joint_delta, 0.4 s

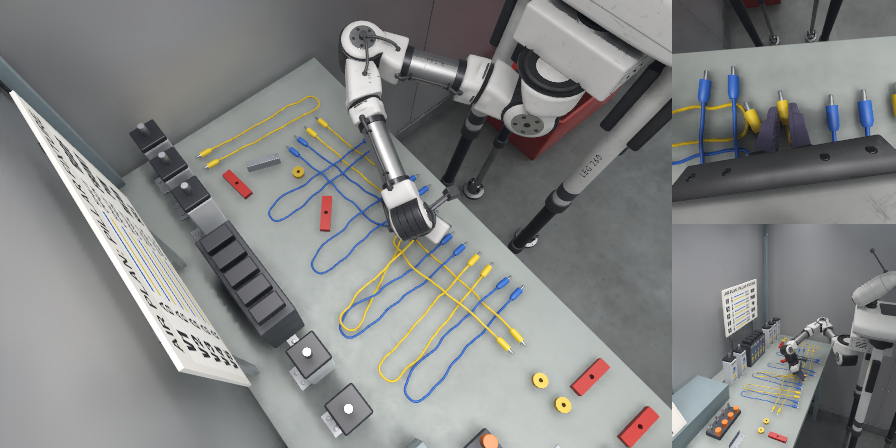R joints 63 97 -98 133 116 -94 -120, 478 -1 897, -50 -7 -86, -15 99 0, 13. Torso joints 635. Base. Camera 885 192 1846, -23 -32 -92, -76 64 -3

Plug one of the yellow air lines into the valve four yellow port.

R511511531499532490514487 B500500500
